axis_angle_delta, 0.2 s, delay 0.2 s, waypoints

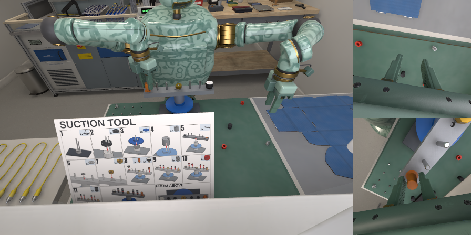R 375 -136 180, 1 2 -100, 66 75 3, 29. L 501 338 146, 1 0 -100, 100 -7 1, 39. Base. Camera 986 -5 577, -72 -2 -70, 2 100 -5

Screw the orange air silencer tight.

right position: -0.1 0.1 -0.1; rotation: -0.01 -0.02 1.00 53.9
left position: 0.0 -0.1 -0.1; rotation: 0.21 -0.09 -0.97 0.7
base: 0.0 0.0 0.0
